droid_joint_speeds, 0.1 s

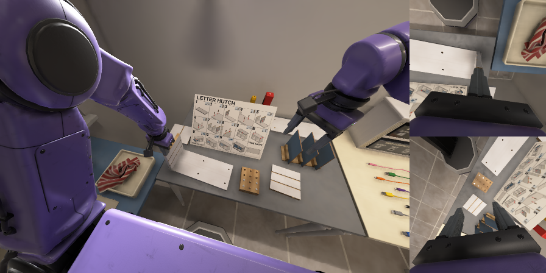R joints 140 51 67 112 89 115 -115, 406 -186 396, -3 6 -100, 74 67 2, 66. L joints 157 -10 -7 129 32 -35 -20, 392 265 175, 1 1 -100, 11 99 1, 0. Torso joints 789. Base. Head 14 52. Camera 119 16 699, 60 15 -79, 24 -97 0

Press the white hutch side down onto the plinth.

[-0.32, -0.31, 0.12, -0.13, 0.15, -0.40, 0.81, 0.36, 0.00, 0.00, 0.00, 0.00, 0.00, 0.00, 0.00, 1.00, 0.000, 0.000, 0.000, 0.00, 0.00, 0.00]
